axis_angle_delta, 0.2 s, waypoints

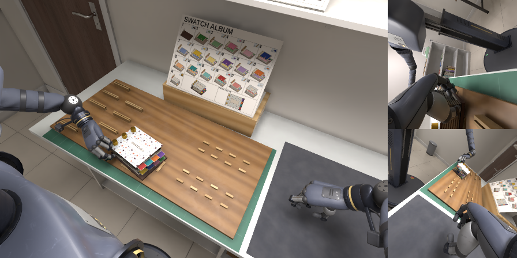R 465 -433 115, 0 0 -100, 0 100 0, 17, tips 17 24 107, 17 69 107, 6 43 74, -10 40 66, -22 39 60. L 367 247 48, 30 -52 -80, 72 67 -17, 29, tips 15 -24 124, 24 -69 126, 6 -69 125, -10 -41 66, -21 -39 60. Base. Camera 92 -241 748, 58 29 -76, 48 -87 3

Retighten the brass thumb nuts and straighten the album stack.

right position: 0.0 0.0 0.0; gripper: 1.7; thumb: 0.0 -0.1 0.0; index: 0.0 0.0 0.0; middle: 0.0 0.0 -0.1; ring: 0.0 0.0 -0.1; little: 0.0 0.0 -0.1
left position: -0.2 0.2 0.1; gripper: 2.9; thumb: 0.0 0.0 0.1; index: 0.0 0.0 0.0; middle: 0.0 0.0 0.0; ring: 0.0 0.0 0.0; little: 0.0 0.0 0.0
